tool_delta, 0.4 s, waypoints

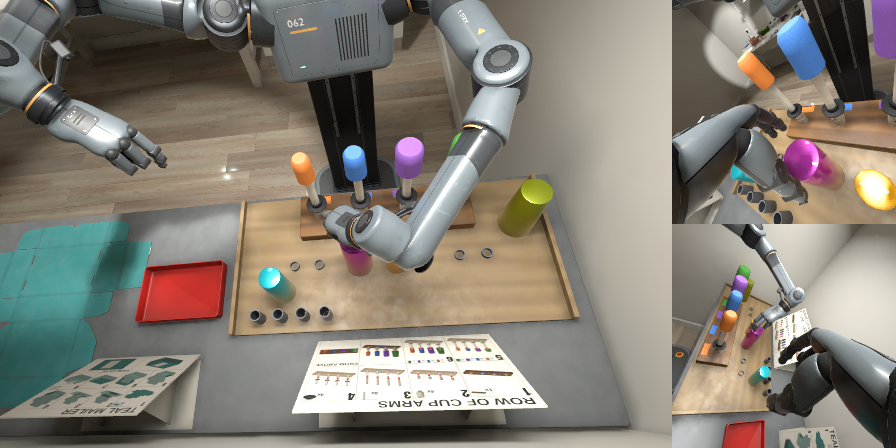R -413 475 376, 1 100 0, 91 -1 -42, 31, tips 17 14 124, 26 79 125, 6 44 75, -13 41 66. L -66 727 319, -1 100 -2, 71 0 -71, 89, tips 17 6 124, 28 -99 125, 6 -99 125, -13 -40 66. Base. Camera 948, -12 89 43, 99 14 0

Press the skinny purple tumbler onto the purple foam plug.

R500500500500500500499t500499500i500500500m500500499r500500499 L502498506500500500499t500500500i500500500m500500500r500500500
